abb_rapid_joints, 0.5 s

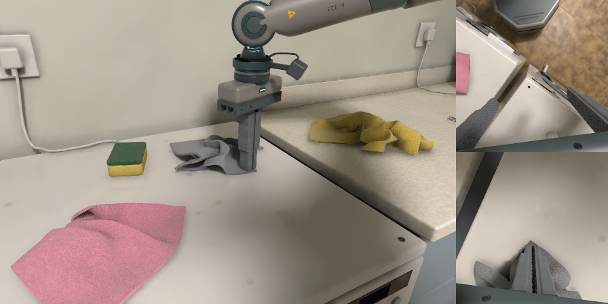R joints 26 95 -42 106 -90 73 -142, 412 -631 16, 0 0 -100, 42 91 0, 3. L joints 99 11 -85 88 -81 97 -102, 593 -35 209, 0 0 -100, 0 100 0, 128. Torso joints 683. Camera 279 -72 307, 27 -86 -42, -95 -30 1
T_ROB_R: MoveAbsJ [26.1,94.8,-42.1,105.6,-90.4,73.2,-142.1], vmax, fine, tool0;
T_ROB_R: g_MoveTo 3.0;
T_ROB_L: MoveAbsJ [99.5,10.6,-84.8,88.0,-81.0,97.2,-101.6], vmax, fine, tool0;
T_ROB_L: g_MoveTo 128.0;
Set_torso [683.1];

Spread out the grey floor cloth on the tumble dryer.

T_ROB_R: MoveAbsJ [24.2,103.7,-49.4,113.1,-87.5,62.6,-151.5], vmax, fine, tool0;
T_ROB_R: g_MoveTo 6.5;
T_ROB_L: MoveAbsJ [99.5,10.5,-84.7,87.9,-80.9,97.3,-101.5], vmax, fine, tool0;
